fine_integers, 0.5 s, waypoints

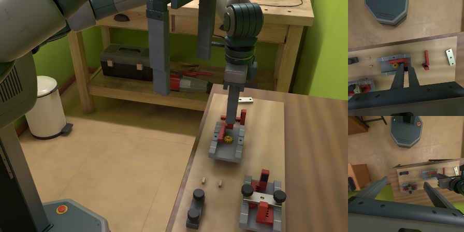R 596 89 351, 0 0 -100, 0 100 0, 128. L 598 338 95, 0 0 -100, -29 96 0, 13. Base. Camera 836 -337 608, -42 69 -59, 85 52 -1
59625,8856,35119,1,-31397,35,12800,59803,33822,9498,4626,-31033,-21,1272,0,0,0

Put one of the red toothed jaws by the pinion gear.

59622,8850,35115,1,-31406,18,12800,59794,33815,8740,4627,-31033,-22,0,0,0,0
